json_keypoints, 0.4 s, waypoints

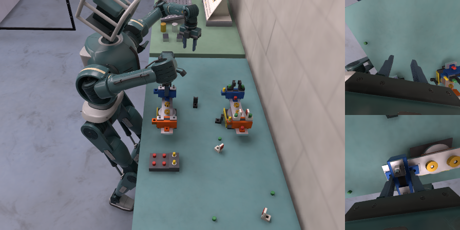R 274 82 104, -1 0 -100, 25 -97 0, 40. L 336 338 228, 1 0 -100, 96 -28 1, 47. Base. Camera 581 -1073 1110, -16 69 -70, 97 24 2
{"right": {"points": [275.1, 81.9, 223.9, 266.2, 110.7, 103.9, 280.9, 52.8, 103.8]}, "left": {"points": [335.5, 338.5, 347.8, 368.5, 328.7, 228.1, 304.4, 347.2, 227.5]}, "base": [0.0, 0.0, 0.000]}

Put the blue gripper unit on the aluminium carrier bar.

{"right": {"points": [274.8, 82.0, 219.2, 270.9, 91.5, 99.2, 275.8, 72.1, 99.2]}, "left": {"points": [335.1, 338.4, 347.9, 368.2, 328.5, 228.2, 304.0, 347.1, 227.6]}, "base": [0.0, -0.2, 0.000]}
